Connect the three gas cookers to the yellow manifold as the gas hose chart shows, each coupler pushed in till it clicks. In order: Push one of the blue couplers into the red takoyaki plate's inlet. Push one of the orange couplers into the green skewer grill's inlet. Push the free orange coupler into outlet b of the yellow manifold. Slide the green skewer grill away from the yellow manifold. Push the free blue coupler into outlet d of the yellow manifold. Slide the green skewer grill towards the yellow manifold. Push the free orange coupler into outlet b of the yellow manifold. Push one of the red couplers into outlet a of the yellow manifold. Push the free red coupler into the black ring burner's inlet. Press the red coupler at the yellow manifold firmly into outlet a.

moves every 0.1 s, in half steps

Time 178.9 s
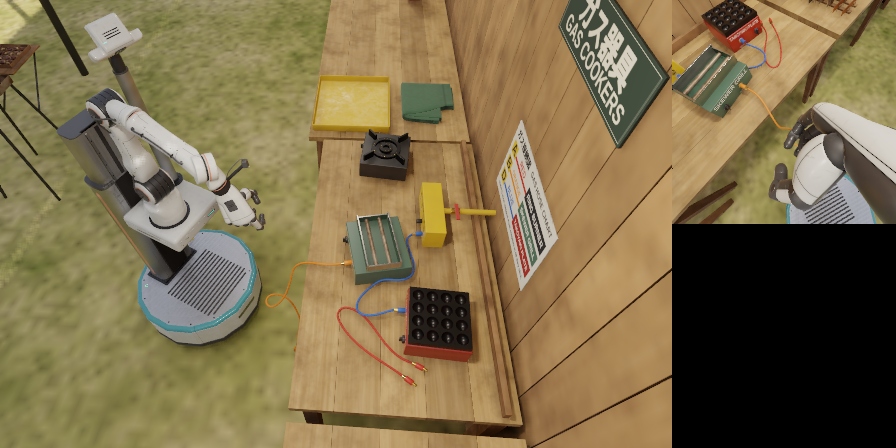C553 R428792490531574559525554420017t524540654i524594657m509562606r486557594l470556585e310711535

R511526479522528501500
R510528478522528501500t500499500
R510528476522528501500
R509526474522528501500
R506526472522528501500
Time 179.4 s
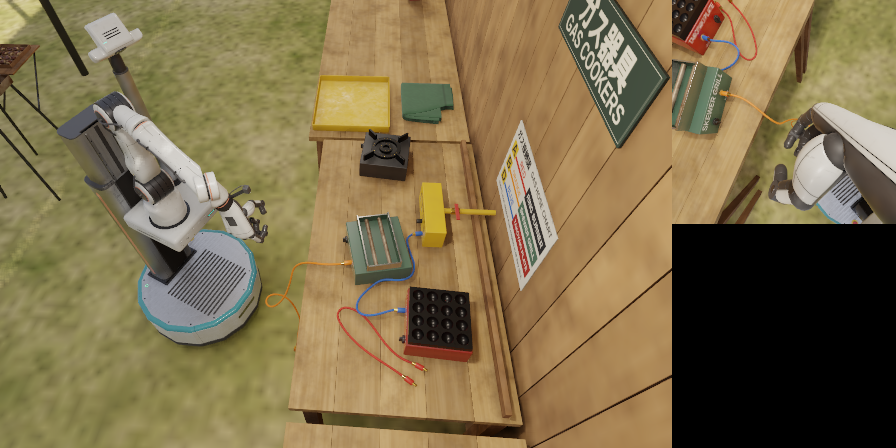C553 R432799484546561564504571429019t524538654i524595657m509562606r486557594l470556585e318710530

R504528471522528501500
R503526469522530501500
R503524469520530500500
R503524469519528502500
R505524467521528502500
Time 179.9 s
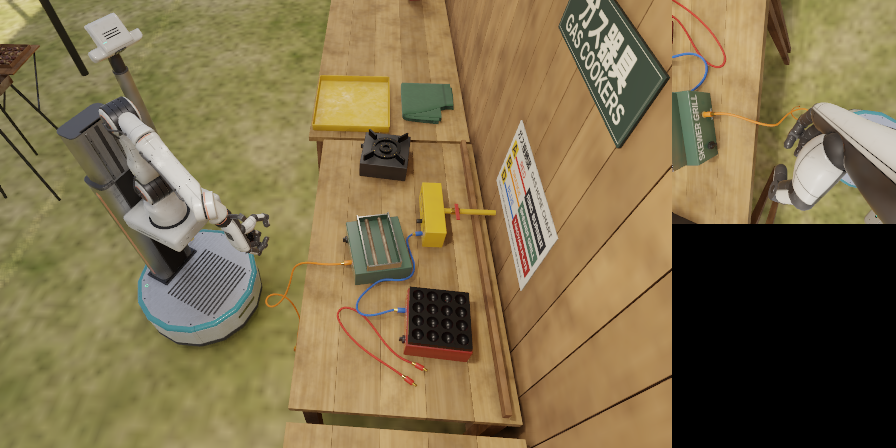C553 R434806475563549560486583447019t524538654i524595657m509562606r486557594l470556585e324711524

R505526467522530501500
R503526469522528501500
R498528469521528502500
R497528466521528502500
R497528466522530501500
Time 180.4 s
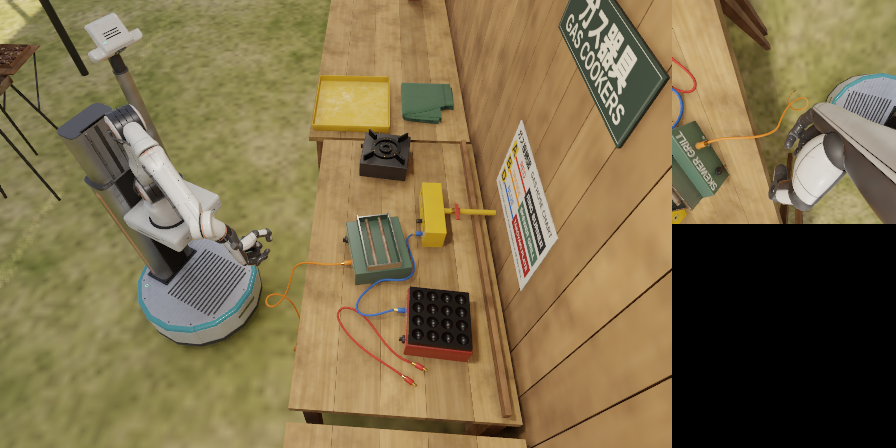C553 R436813466577538550473592471019t524538654i524595657m509562606r486557594l470556585e330712517

R495528465522530501500
R494528465521528502500
R494528465519528502500
R494528465519530502500
R491526466521530502500
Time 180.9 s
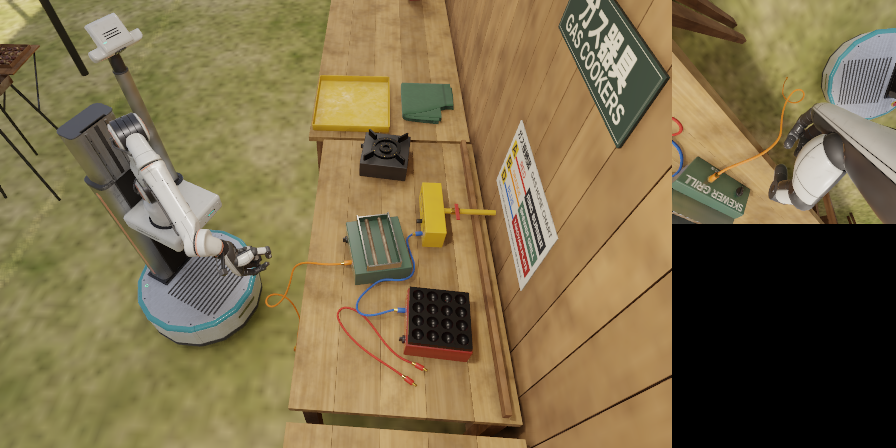C553 R435820456588532536468595496019t524538654i524595657m509562606r486557594l470556585e334715509

R490526467522528501500
R488528467520528500500
R487530466521528502500
R485532465521528502500
R482532466520528500500
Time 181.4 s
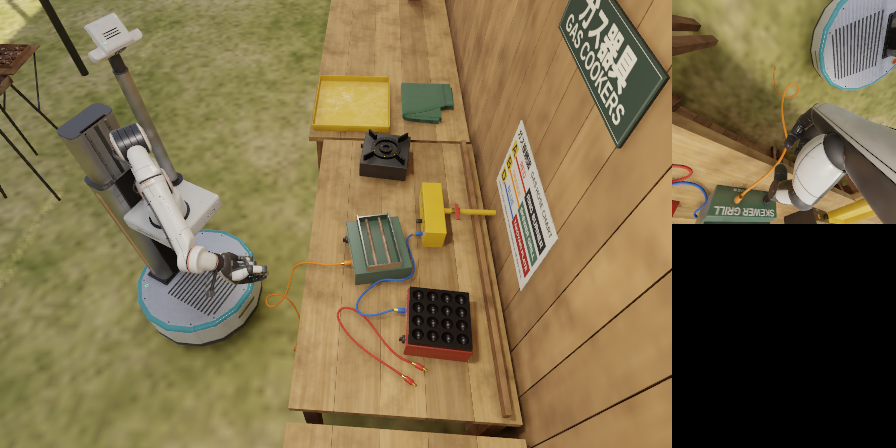C553 R432829445595527515470591527019t524538654i524595657m509562606r486557594l470556585e337718501

R480532465522528501500
R479532467522528501500
R479532467521528502500
R479532467521530502500
R482530466520528500500
